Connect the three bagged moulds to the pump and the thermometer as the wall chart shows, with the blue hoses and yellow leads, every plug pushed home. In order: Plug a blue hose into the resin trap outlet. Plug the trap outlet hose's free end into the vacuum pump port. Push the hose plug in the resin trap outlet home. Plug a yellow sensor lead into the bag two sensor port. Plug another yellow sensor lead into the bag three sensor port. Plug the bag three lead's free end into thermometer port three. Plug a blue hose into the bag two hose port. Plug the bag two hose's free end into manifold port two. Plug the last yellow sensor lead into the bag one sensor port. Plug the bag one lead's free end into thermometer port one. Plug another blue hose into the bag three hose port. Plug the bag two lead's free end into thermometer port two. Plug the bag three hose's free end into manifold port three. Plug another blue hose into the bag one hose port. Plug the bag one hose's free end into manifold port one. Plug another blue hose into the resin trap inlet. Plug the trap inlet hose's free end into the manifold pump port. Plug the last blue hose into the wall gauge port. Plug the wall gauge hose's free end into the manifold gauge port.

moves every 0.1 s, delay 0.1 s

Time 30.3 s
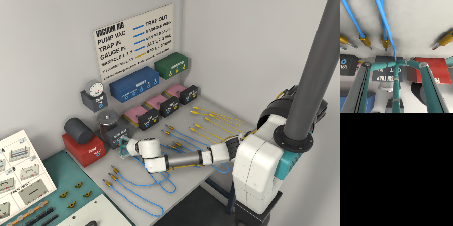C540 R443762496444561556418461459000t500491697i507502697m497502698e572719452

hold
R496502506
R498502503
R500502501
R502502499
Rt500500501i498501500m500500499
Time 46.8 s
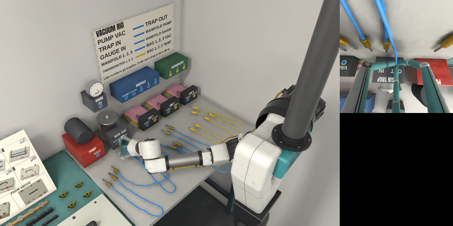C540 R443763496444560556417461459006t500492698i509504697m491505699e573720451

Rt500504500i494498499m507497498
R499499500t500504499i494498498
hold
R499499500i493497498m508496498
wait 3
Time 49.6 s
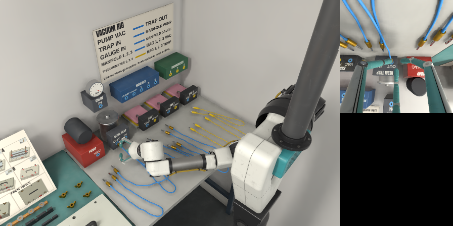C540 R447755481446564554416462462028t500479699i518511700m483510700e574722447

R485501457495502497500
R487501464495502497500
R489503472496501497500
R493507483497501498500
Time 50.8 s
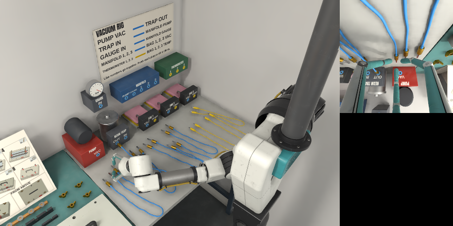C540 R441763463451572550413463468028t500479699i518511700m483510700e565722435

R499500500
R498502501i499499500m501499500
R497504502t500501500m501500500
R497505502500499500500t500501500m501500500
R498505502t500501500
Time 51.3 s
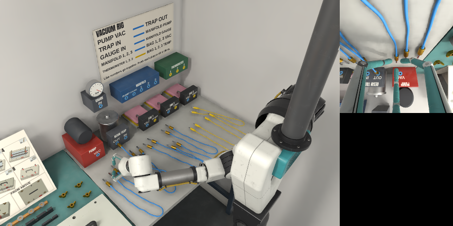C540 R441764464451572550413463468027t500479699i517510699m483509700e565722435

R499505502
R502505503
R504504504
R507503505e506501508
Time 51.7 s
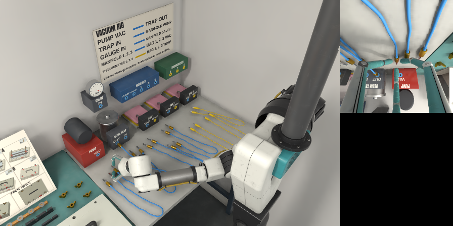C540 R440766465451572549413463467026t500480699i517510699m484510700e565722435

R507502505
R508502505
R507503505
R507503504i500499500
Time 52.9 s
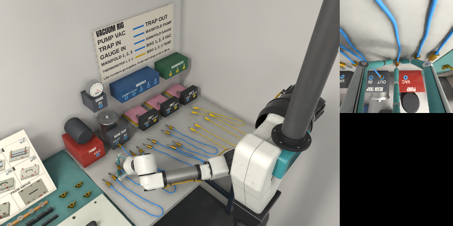C540 R445768469450572549413463467025t500481699i517510699m484510700e569723439

R499500499500501500500i499499500m501499500
R499500499500502500500t500501500
R498500498500504500500t500503499i495497498m505497498
R497501498500505500500t500507498i491495497m509495497
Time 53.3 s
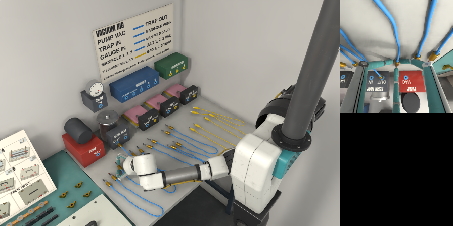C540 R445768469451572550413463468023t500482699i516510699m485509699e569723438

R496500498500505500500
Ri496497499m504498499
R499499499t500501500i499497500m500500501
hold
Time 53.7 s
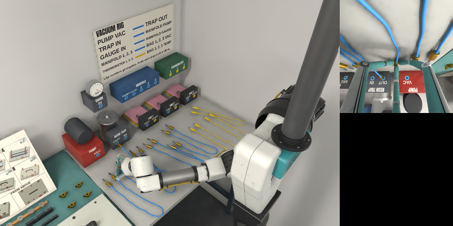C540 R444769469454572552411463473012t500486698i511508698m491505697e566722436

hold
Rt500502500i498497499
Rt500503500i497497499m501499499
Ri497496499m502499499
Rt500503499
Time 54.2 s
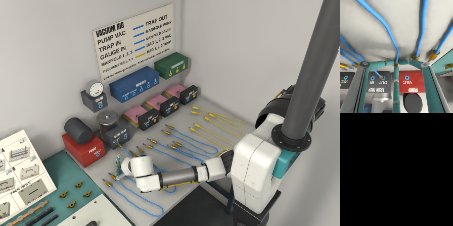C540 R444769469454572552411463473013t500486699i511508698m491505698e566722436

Ri496496499
hold
hold
Rt500502500i498498499m501499500
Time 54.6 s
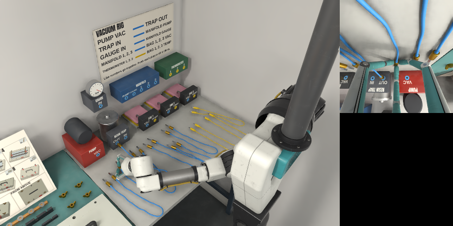C540 R444769469454572552411463473012t500486698i511507699m492505698e566722436

Rt500501500i501500500m501500500
R499500499500503500500t500499500m499501500
R497500500500507500500t500498500i501500500
R496500501500508500500
R496499502m499500500
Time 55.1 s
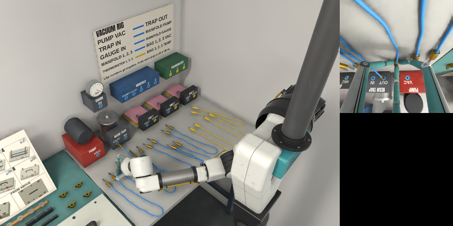C540 R444769469455572553411463475014t500486698i513508699m491506698e565722435

R497500503
hold
hold
hold
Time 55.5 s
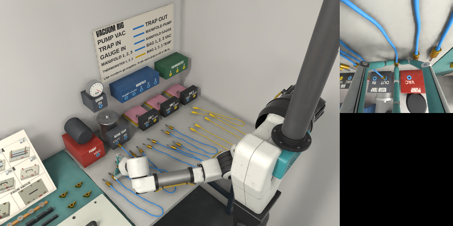C540 R443769470458572555410463479015t500485698i513508699m490506698e562721434

Rt500501502i497497501m500499502
hold
Rt500497501i501500500m502499501
Rt500502499i496497498m502499499
Rt500506498i491494496m507496497
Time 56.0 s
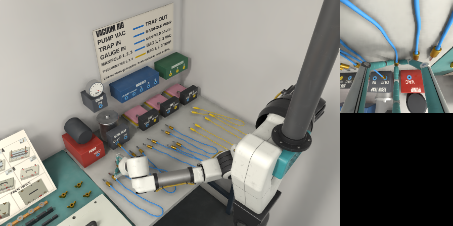C540 R443769470458572555410463479014t500486700i512508700m490505700e562721434

Rt500507498i490493496m507496497
hold
hold
R500498499
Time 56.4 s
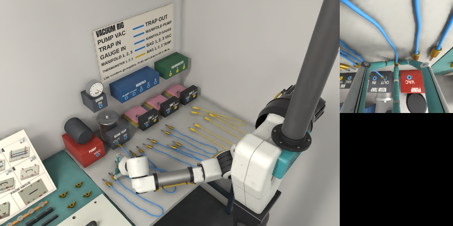C540 R442769470458572555410463479012t500487699i511508699m491505699e562721434

R500495499i492493497
R500491500
R499488500t500504499i495495498m502499499
R499489500i494494498
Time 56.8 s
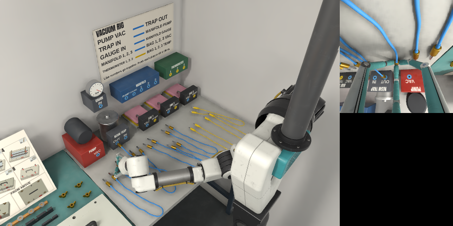C540 R442767470458572555410463479010t500487699i511508699m493504698e562721434

Rm500500501
Ri495494498
hold
hold
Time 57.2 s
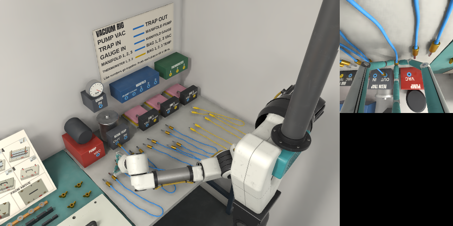C540 R442765471458572555410463479011t500487699i511508700m493504699e562721435

R498498499501500501500t500509497i490491495m505497497
R495498499502499502500t500513495i485487493m511494495
R491497500503497502500t500514495i484487492
R488497500504496502500i484486492
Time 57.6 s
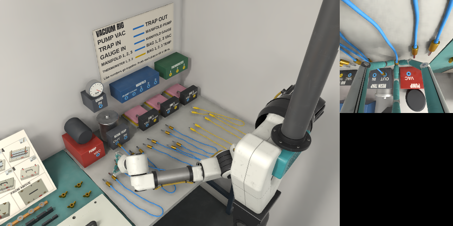C540 R441765471457571556410462478006t500488698i510507699m496502697e562721435

R486497500504495503500t500509497i486492494m511494495
R485497500504495504500t500511497i483493494m514492494
R484496501504495504500t500498503i500503503m499501503
R484496502505495504500t500499502i499502502
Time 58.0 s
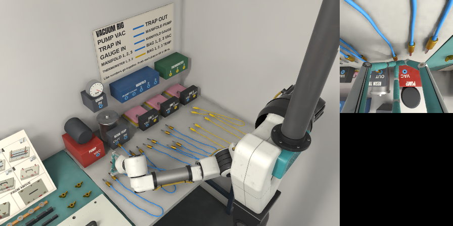C540 R437764471452567557413460472000t500493697i506501698m497502697e560720436

R484496501505495504500t500502501i497500501m501499502
R484497500505494504500t500504500i496498500
R485496501504495504500t500504501
R487497501503496503500t500504498i493497497m506496497
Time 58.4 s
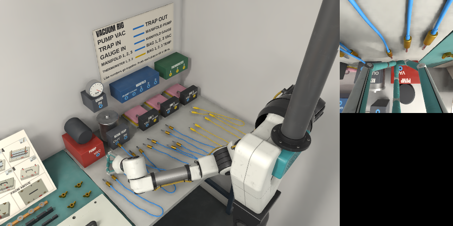C540 R431763472445561557416458465000t500493700i506503700m495503700e559719437

R490497501503497502500t500512495i484491493m516490493
R493498499502497502500t500519491i475486487m524486487
R496498499t500520491i473485486m526485486
R498499499501499501500
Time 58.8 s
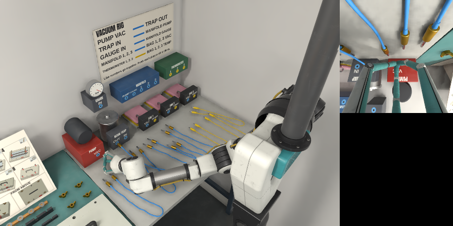C540 R427762472442558557419457461000t500495699i505502700m497502700e558718438

Rt500519492
hold
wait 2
R503499498499500499500t500516493i477487488m522486488
R507499498498499498500t500505497i490495494m509494494
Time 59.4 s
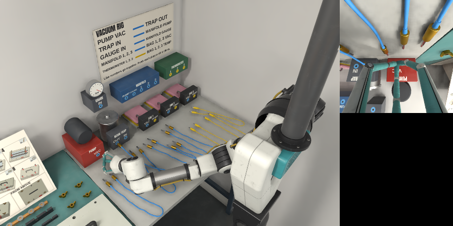C540 R427762473441558557419457460000t500496698i504502700m497503700e558718439

R512499497496499496500t500492501i504503499m494502499
R517500496496498495500t500489501i509506500m489506500
R519500496495498494500i509506501
R520501496495498494500t500498501i504502501m497502501
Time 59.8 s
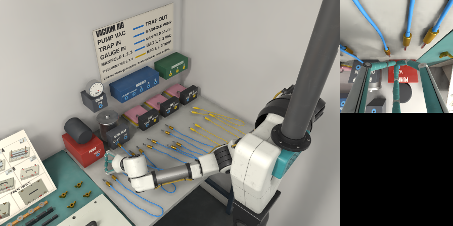C540 R430763472443561554418458461008t500488699i508505699m491505699e560719439

R519500496494499494500t500496500i504503500m496502500e511502507
R519501496495499494500i503502500m497502500
R516500496496499495500t500495500i504502500m496502500
R511500497497499496500i502501500m498501500
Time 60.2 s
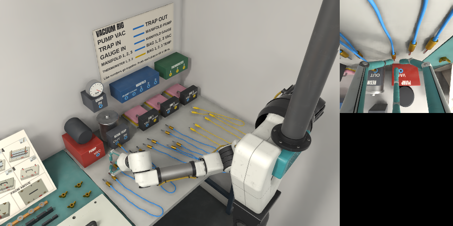C540 R437764471446568549416461462023t500482699i515509700m484509699e565720441

R506500498
hold
hold
hold
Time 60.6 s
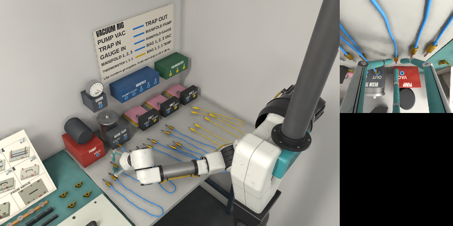C540 R440764470448571546415463462028t500480700i517510700m483510699e566721442

R499500500500499500500
R499501501500498500500
R498504502500497500500
R498506503500497500500t500502500i499499500m502499500
R498508502500497501500t500504498i494497498m505497498
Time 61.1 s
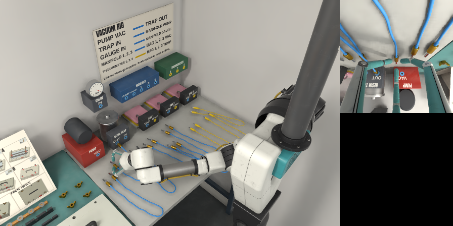C540 R440765471447572546416463460028t500480700i517510700m483510699e567721443

R499508501t500502500i498499500m501499500
R500507500t500502499i497498499m503499499
R500505499t500505499i494496498m506496498
R500503499t500500501i501501501m499501501
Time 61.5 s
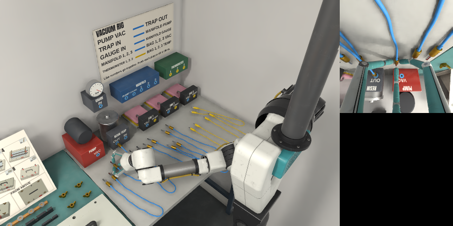C540 R439768471445571544417462458021t500483699i514508699m485508699e568721443

R500502499m497502502
Rt500497502i505502502
Rt500501500i498498500m502499500
Rt500504500i495497500m504497500
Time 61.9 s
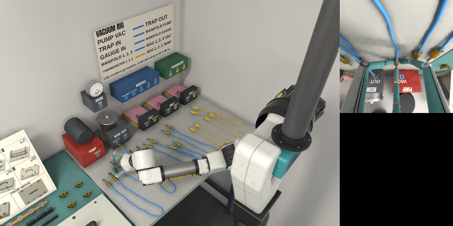C540 R439768472445571544417462458020t500484699i514509700m485509700e568721443

Rt500505500m504497500
Rt500499500i500499499m504498500
Rt500502499i495495498m503498499
Rt500506498i490492496m508496497
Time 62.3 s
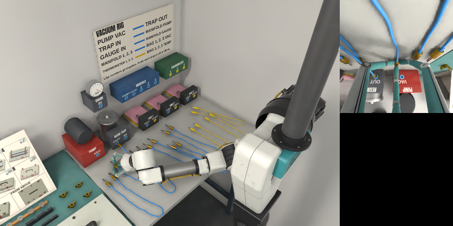C540 R439769472445571544417462458014t500487699i512509700m490506700e568721443

Rm507496497
Rm507497497
Rt500506498i493493497m506498498
hold
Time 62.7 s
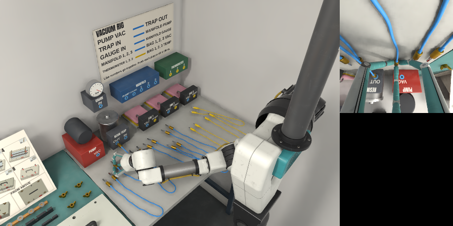C540 R439769472445571544417462458011t500487699i510508700m491505699e568721443

hold
R500497498
R500494498
R500491498t500505498i495492497m503498499
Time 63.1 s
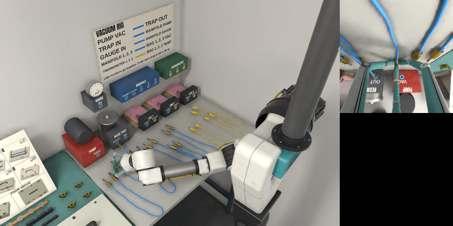C540 R439769472445571544417462458011t500487699i510508700m492505698e568721443

R499489498i496493498m499500500
R499489499
R498491499
R497492499501500501500
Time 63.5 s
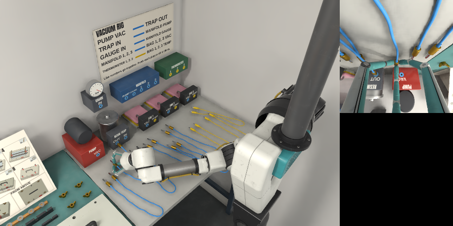C540 R439766471445571544417462458011t500487699i511507700m492505698e567721444

R495493500
R493494500502501502500
R490494500
R488495500502501502500
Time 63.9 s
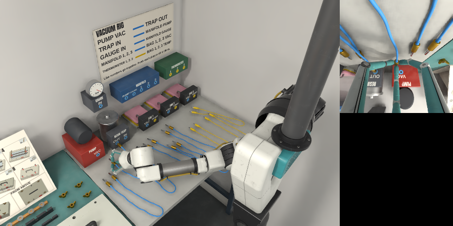C540 R437764472445570545418462458011t500487699i511507700m492505698e566720444

R485495501
R484497502502500501500
R482497502502500501500
R482498502
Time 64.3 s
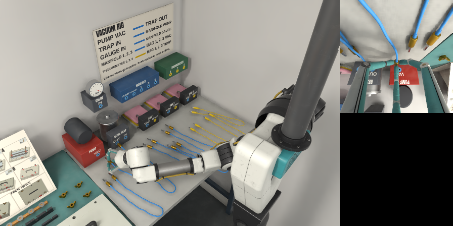C540 R432763473444568547418461458011t500487699i511507700m492505698e562719443

R484498501501500502500
R487498502
R490498501
R493498500
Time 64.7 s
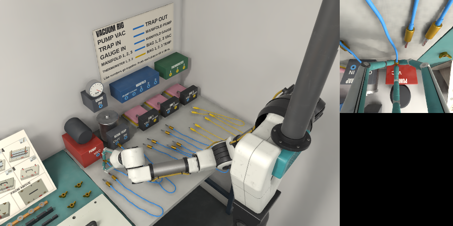C540 R427762474443567548419460458011t500487699i511507700m492505698e558717442

hold
R499499499
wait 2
R499498501500501499500
R498497503499501498500
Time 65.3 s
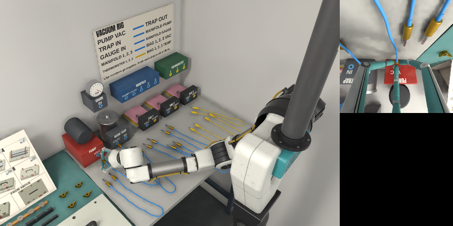C540 R425762474443567547419460458011t500487699i511507700m492505698e556716442

R496497504
R497497503
R497499501499500499500
R498498501i495493497
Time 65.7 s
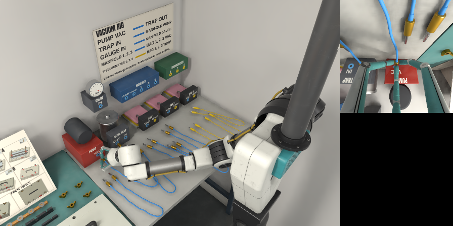C540 R425762476444568547418461459011t500487699i511507700m492505698e554715442

R497499502
R497499503
R496499503
R496498503
